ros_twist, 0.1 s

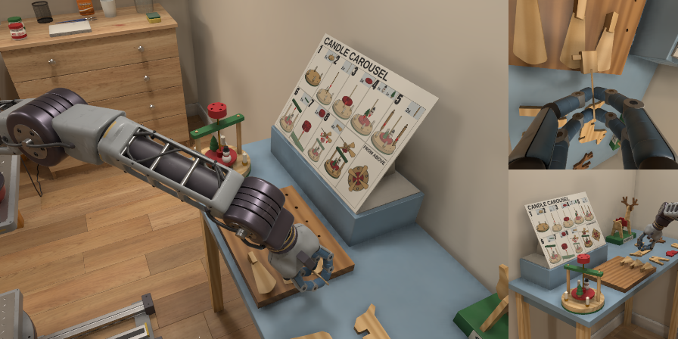R 954 -580 100, 50 -4 -86, 85 23 48, 0, tips 18 -6 145, 18 6 146, -18 8 146, -18 -5 146. Base. Camera 654 -957 727, 32 72 -62, 91 -41 0

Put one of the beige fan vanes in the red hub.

twist: {linear: {x: 0.000, y: 0.000, z: 0.000}, angular: {x: 0.00, y: 0.00, z: 0.00}}
gripper: {position: 0.000}
thumb: {thumb_x: 0.000, thumb_y: 0.000, thumb_z: 0.000}
index: {index_x: 0.000, index_y: 0.000, index_z: 0.000}
middle: {middle_x: 0.000, middle_y: 0.000, middle_z: 0.000}
ring: {ring_x: 0.000, ring_y: 0.000, ring_z: 0.000}
cmd_vel: {linear: {x: -0.101, y: 0.011}, angular: {z: 0.00}}
